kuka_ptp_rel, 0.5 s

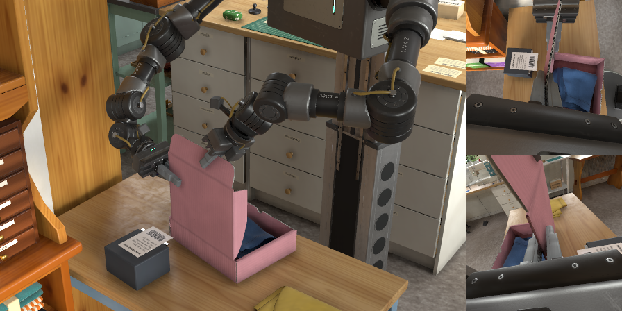R joints 55 16 -88 45 -33 54 26, 552 -20 200, -13 96 -26, 99 14 0, 9. L joints 60 35 -72 101 -54 -13 47, 543 85 292, 22 -61 -77, -97 -5 -24, 3. Torso joints 930. Base. Camera 1425 1277 1109, -55 -68 -47, -78 63 0

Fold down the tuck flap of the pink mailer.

R: PTP_REL {A1 -0.01, A2 0.03, A3 0.05, A4 0.12, A5 -0.01, A6 -0.11, A7 0.01}
R: GRIP(0.7)
L: PTP_REL {A1 -7.71, A2 3.96, A3 -1.00, A4 9.47, A5 16.59, A6 -15.19, A7 -16.87}
L: GRIP(0.0)
